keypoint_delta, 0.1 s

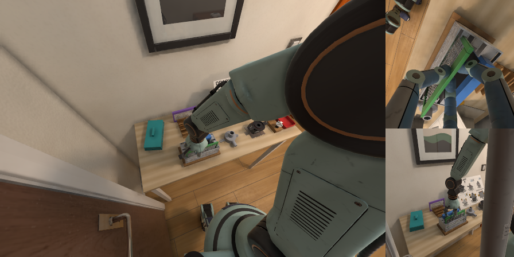R 15 583 268, -2 100 8, -33 -8 94, 12, tips 0 -6 146, 15 10 147, -15 10 147. Base. Camera 1523, 0 83 56, 100 0 0

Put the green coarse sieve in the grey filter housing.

R501515500496499512504501489t500514491i497489497m504489496 B500500500
